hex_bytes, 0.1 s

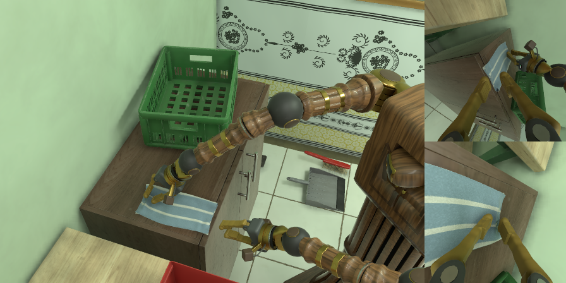R -203 1018 746, -63 78 1, -74 -60 31, 13. L 29 979 600, -80 42 43, -37 -91 20, 20. Camera 1048, -1 72 69, 100 1 0

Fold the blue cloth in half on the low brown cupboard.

8068157F880B804801C31800800800800800800CD1
